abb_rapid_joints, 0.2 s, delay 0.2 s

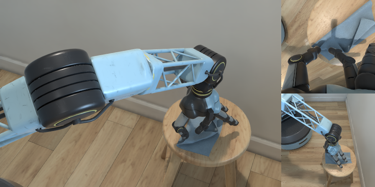R joints 26 54 43 84 -40 60 24, 822 1 497, -2 -1 -100, 100 5 -2, 23, tips 0 -36 176, 30 123 159, 0 11 178, -30 123 158. Torso joints 80. Camera 422 -649 1480, 22 64 -73, 94 -35 -3
MoveAbsJ [26.1,53.9,43.3,84.2,-40.3,59.6,24.3], vmax, fine, tool0;
g_MoveTo 22.8;
Set_thumb [0.0,-35.5,176.0];
Set_index [30.3,123.1,158.5];
Set_middle [0.0,10.5,178.1];
Set_ring [-30.3,123.3,158.3];
Set_torso [79.5];

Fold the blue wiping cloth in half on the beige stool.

MoveAbsJ [26.2,55.0,45.7,83.6,-43.1,61.5,9.9], vmax, fine, tool0;
g_MoveTo 11.7;
Set_thumb [0.0,-27.8,175.9];
Set_index [30.3,125.3,157.0];
Set_middle [0.0,7.0,178.0];
Set_ring [-30.3,124.4,157.1];
